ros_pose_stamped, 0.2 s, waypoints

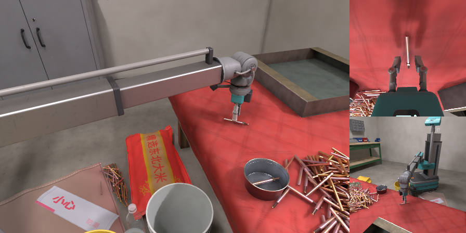R 620 905 33, 0 0 -100, -10 100 0, 30. Camera 816 193 516, -45 69 -56, 85 53 -3
pose: {position: {x: 0.6201, y: 0.9047, z: 0.0329}, orientation: {x: -0.049, y: 0.999, z: 0.000, w: 0.001}}
gripper: {position: 0.0297}

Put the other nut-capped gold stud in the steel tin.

pose: {position: {x: 0.6201, y: 0.9047, z: 0.0169}, orientation: {x: -0.049, y: 0.999, z: 0.000, w: 0.001}}
